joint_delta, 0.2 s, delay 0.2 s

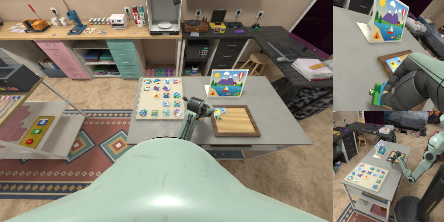R joints 23 8 127 -22 -102 26, 493 -251 84, 0 1 -100, 50 -87 0, 0, tips 20 45 148, 22 70 149, 8 54 76, -14 52 67. Torso joints 587. Base. Head 0 57. Camera 99 -18 755, 54 1 -84, 0 -100 -1

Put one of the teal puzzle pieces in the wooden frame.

R560549424438490587501t501510497i501490497m500500500r500500500 B500500500
